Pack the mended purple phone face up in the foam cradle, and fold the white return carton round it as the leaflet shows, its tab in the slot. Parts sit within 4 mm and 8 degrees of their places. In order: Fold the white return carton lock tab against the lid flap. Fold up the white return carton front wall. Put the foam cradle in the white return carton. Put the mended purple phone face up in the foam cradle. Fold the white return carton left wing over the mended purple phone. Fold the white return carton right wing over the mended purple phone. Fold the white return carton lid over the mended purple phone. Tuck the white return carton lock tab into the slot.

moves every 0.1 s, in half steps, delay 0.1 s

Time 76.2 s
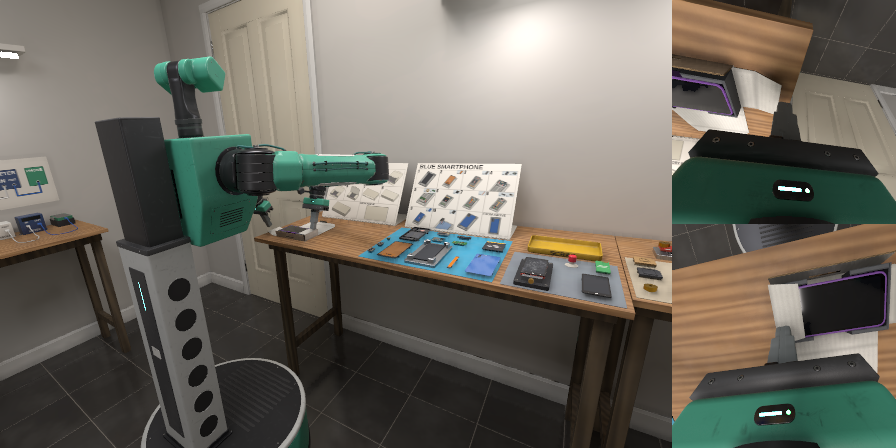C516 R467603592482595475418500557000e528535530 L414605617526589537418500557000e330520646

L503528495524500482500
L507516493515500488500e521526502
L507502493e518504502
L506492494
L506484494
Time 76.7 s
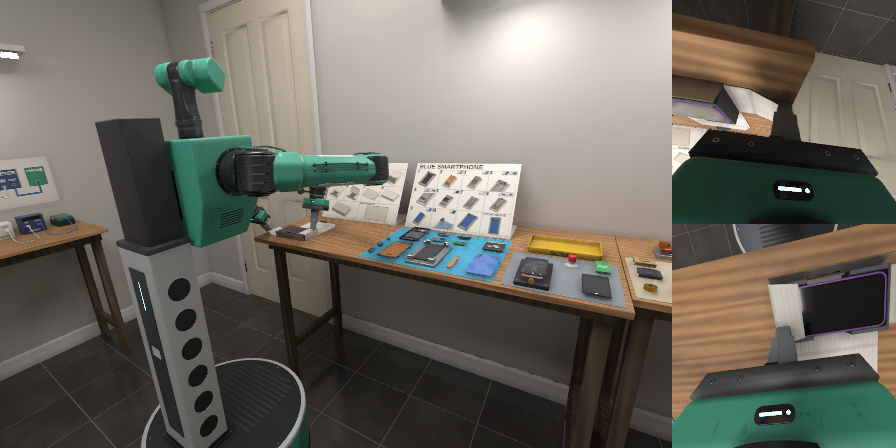C516 R467603592482595475418500557000e528535530 L415610616535580549418500557000e332530646

L511474491
L519470486
L531484480
L538504475
L532512481e550508500
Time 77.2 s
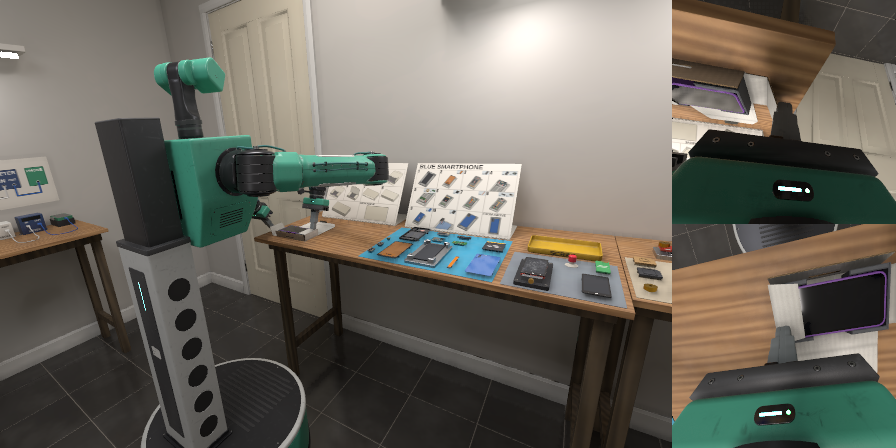C516 R467603592482595475418500557000e528535530 L421605612535580549418500557000e340529647

L518506488e529502500
L510496492
L511488491
L516480487
L521480483
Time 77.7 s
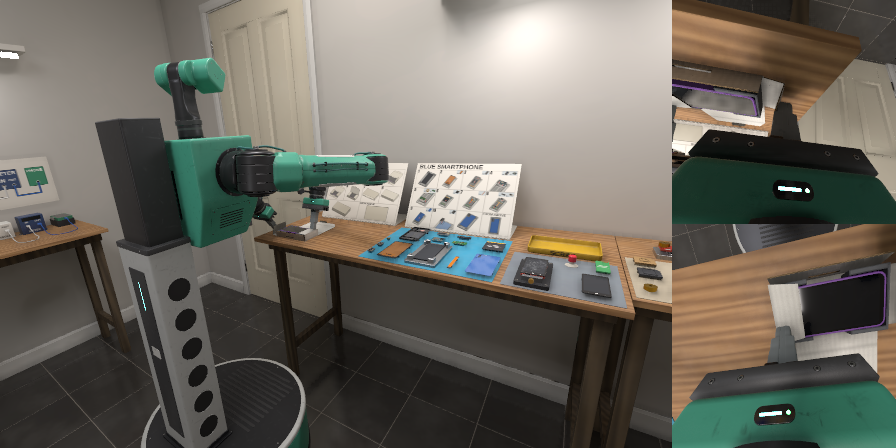C516 R467603592482595475418500557000e528535530 L424604610534580549418500557000e345529647

L528484480
L528492480
L528498480e539504495
L524502482e534502496
L514502490
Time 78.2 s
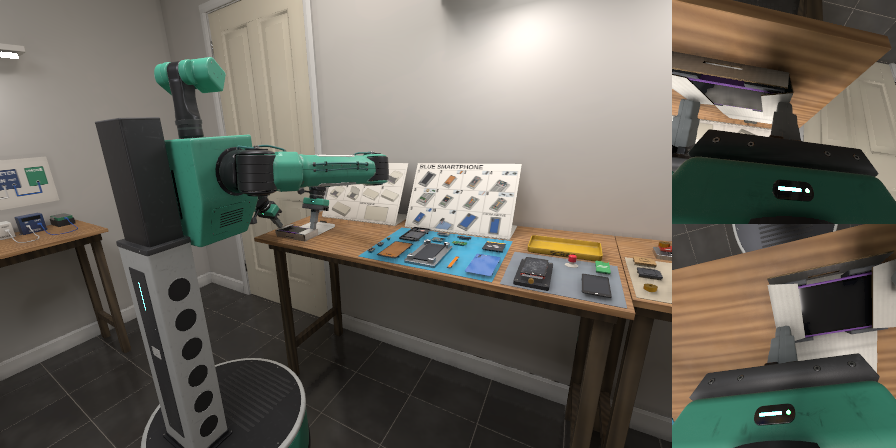C516 R467603592482595475418500557000e528535530 L431602605535580549418500557000e355529646

hold
L498500499
hold
hold
L516500487499506494528
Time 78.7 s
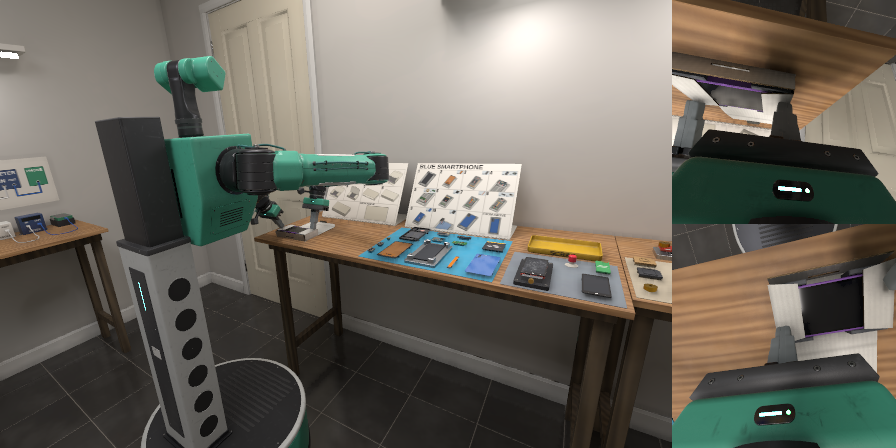C516 R467603592482595475418500557000e528535530 L432602605535580549418500557000e357529646

L533500476498510489540
L539500471497506491540e531512494
L536500471498502496540e546506490
L534498475500500500530
L532498478500500500536
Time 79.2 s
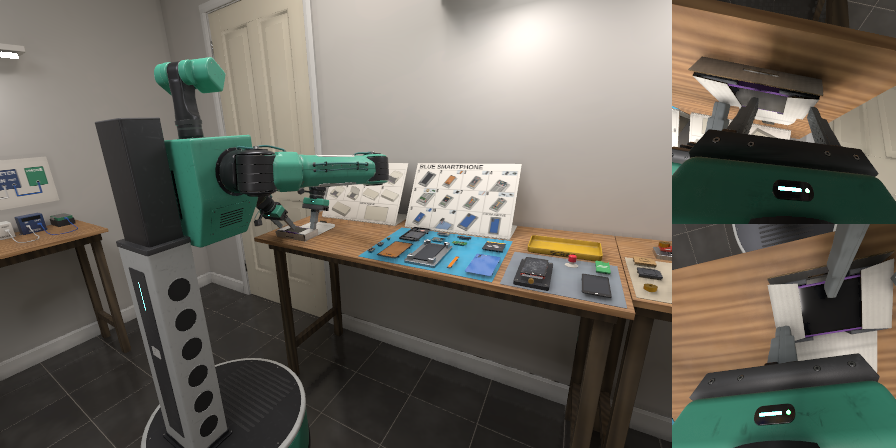C516 R467603592482595475418500557000e528535530 L441602598541578547421505561083e366531644

L532498478
L529500478
L518506488501496503500
R499508497 L507512497504494508500
R499500497 L503514499504496505500
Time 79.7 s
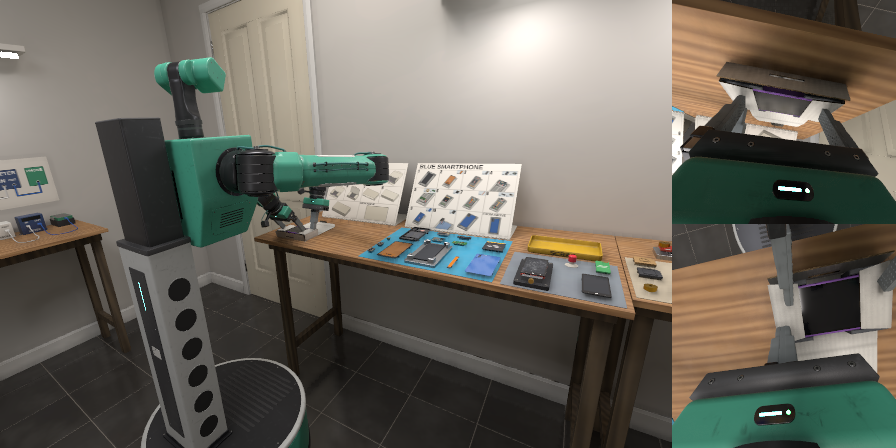C516 R467603592482595475418500557000e528535530 L446602594537579550419501559110e376533641

R504492498501500498500 L501516498501498503490e509504497
R519484511509500494500 L500516500
R539482524518500488500
R552490530524500482500
R558498532527500482500
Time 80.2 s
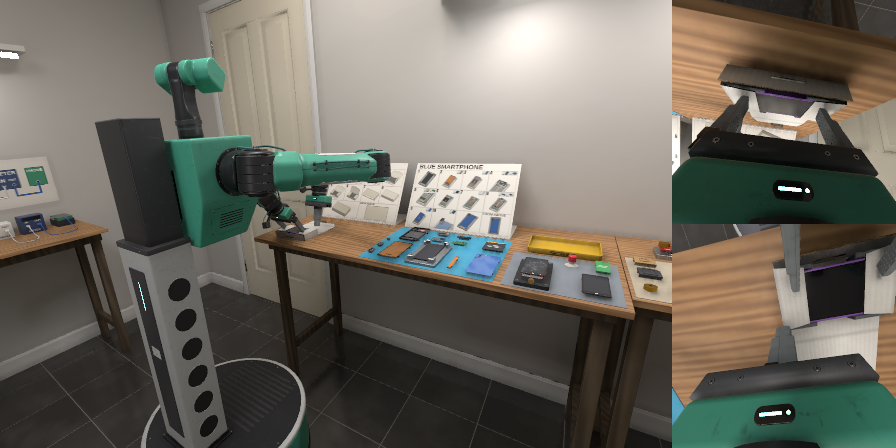C516 R473600595488598483418500557000e529533528 L446603594536578551419500558101e377533640

R554510538523500484500
R545522545518500488500e498500503
R530530542512500493500
R517532528505500496500
R508522513
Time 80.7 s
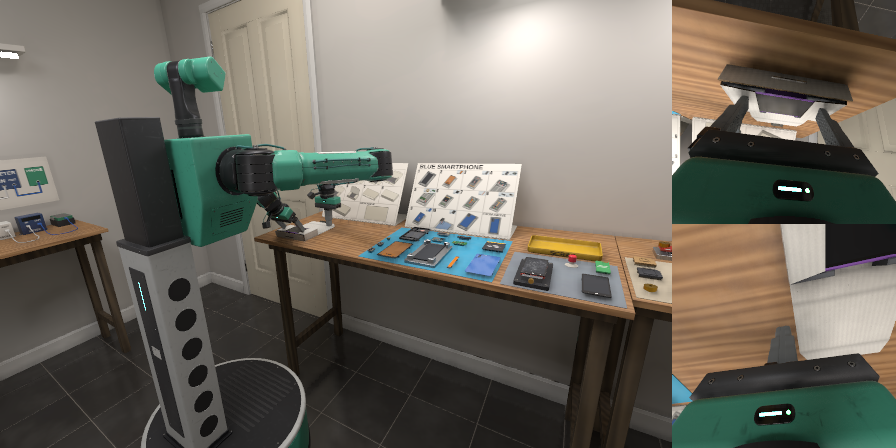C516 R485606606499600500418500557000e531532526 L446603594536578551419500558101e377533640

hold
hold
hold
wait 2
R497500501
hold
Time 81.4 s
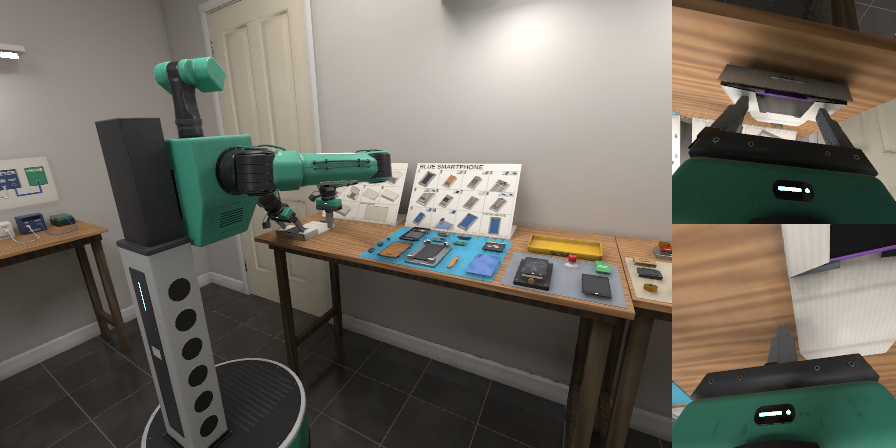C516 R485607607500600500418500557000e530533527 L446603594536578551419500558101e377533640

hold
hold
R497512505
R496524509
R494522508
R494514506
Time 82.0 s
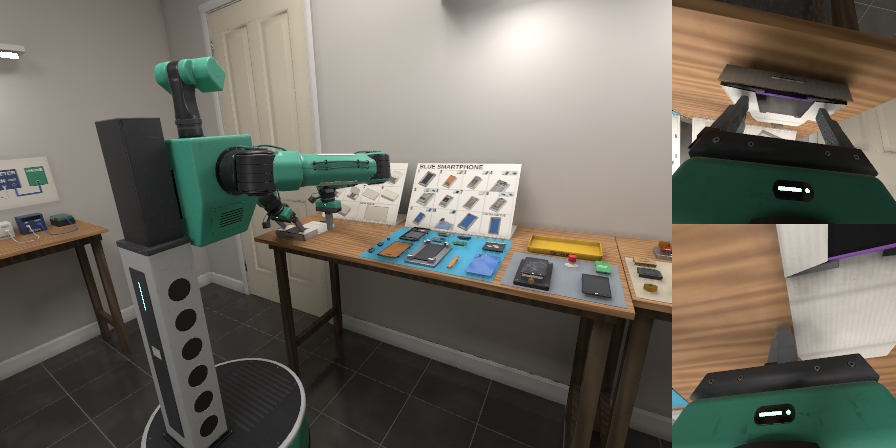C516 R485610608500600500418500557000e529535529 L446603594536578551419500558101e377533640

R491506506
R487502508
R489496509
R491486506502498504500
R490470501508498510500 L500516500497500501500
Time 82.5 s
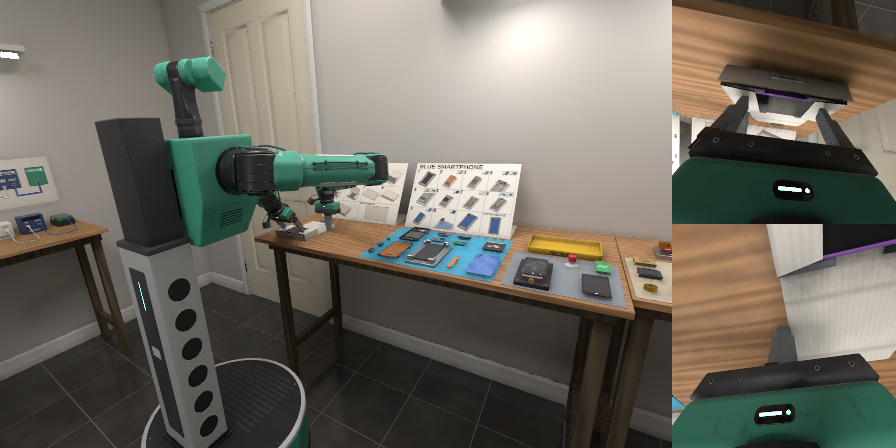C516 R484611609501600499418501558000e527535531 L446602594536578551418500558100e377533640

R489460495512500518500
R485456487514500522500
R481456482516500523500
R476458479514500522500
R472462477512500518500
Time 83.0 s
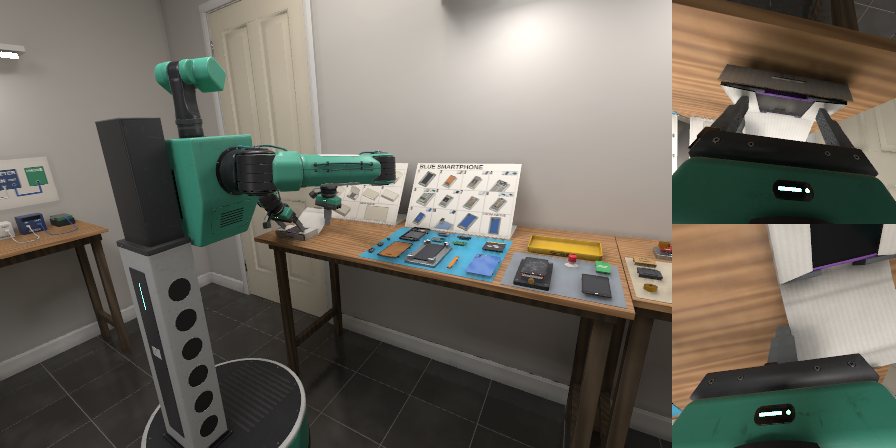C516 R482602607487599510419484557000e533534521 L446603594536578551418500557100e378533640

R470468473507498512500
R471476471
R479486481
hold
hold
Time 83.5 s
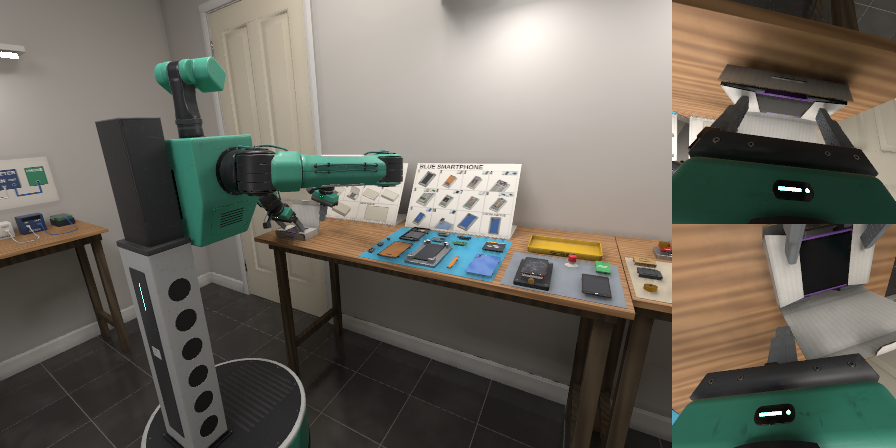C516 R477596600479597514420475555000e537534514 L447603594536578551418500557100e378533640

hold
R524498518489500498500
R555502537477500494500
R569508558470498492500
R566512573467498492500
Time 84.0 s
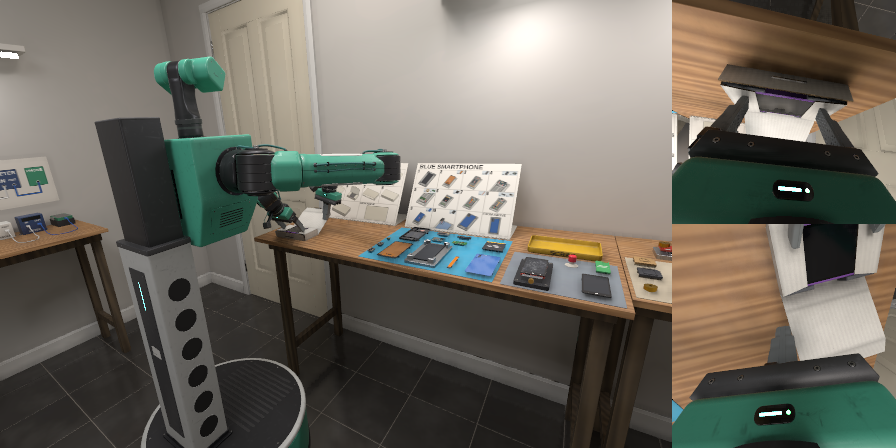C516 R483596604481598506420481557000e535533518 L447603594536578552418500557100e378533640

R550510587467496492500
R529506589469496496500
R497506587473498504500
R468508580479500510500
R439508562488500507500
